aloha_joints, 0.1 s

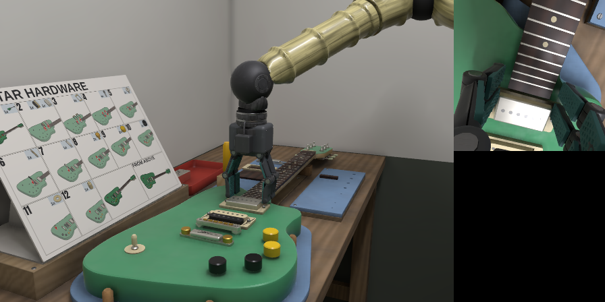R joints 123 48 45 108 -74 -66 -36, 714 -289 70, 0 1 -100, -99 11 0, 69. Torso joints 634. Base. Camera 469 568 379, 32 -92 -24, -94 -33 0
[2.149, 0.845, 0.780, 1.885, -1.291, -1.147, -0.633, 0.62, 0.634, 0.000, 0.000, 0.000]

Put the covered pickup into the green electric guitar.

[2.148, 0.844, 0.780, 1.886, -1.291, -1.146, -0.632, 0.75, 0.634, 0.000, 0.000, 0.000]
